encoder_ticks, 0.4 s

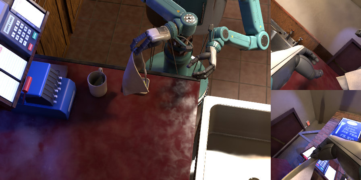R joints 127 -3 -113 61 39 -111 93, 624 -148 338, 47 -67 -57, 33 -47 82, 0, tips 12 49 123, 21 44 123, 4 59 125. L joints 38 27 -37 128 -4 -61 129, 543 72 150, 60 -80 -8, -80 -60 0, 30, tips 15 -24 124, 21 -69 125, 4 -69 126. Torso joints 353. Camera 1523 4 1612, -50 -9 -86, -17 99 0
3498,2013,763,2744,2491,781,3104,0,12,49,123,21,44,123,4,59,125,2478,2354,1624,3507,1998,1355,3515,30,15,-24,124,21,-69,125,4,-69,126,353

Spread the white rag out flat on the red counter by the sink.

3498,2013,763,2744,2491,781,3104,0,20,81,105,18,25,112,4,45,120,2478,2354,1624,3507,1998,1355,3515,30,15,-24,124,21,-69,125,4,-69,126,353
